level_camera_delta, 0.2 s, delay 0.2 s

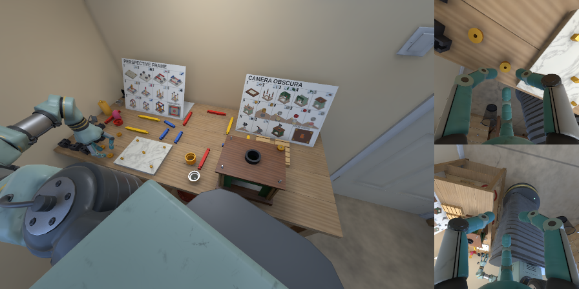R 530 277 -65, -24 96 17, -58 0 -82, 49, tips 0 -33 147, 28 16 147, -28 16 146. L -529 539 416, 2 100 -1, 74 -1 67, 38, tips 0 27 146, 23 -14 147, -23 -14 146. Base. Head 35 50. Camera 600, 0 77 64, 100 0 0

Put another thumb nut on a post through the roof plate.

R500500500500500500501t500501500i500500500m500500500 L494508503501497502501i500500500m500500500
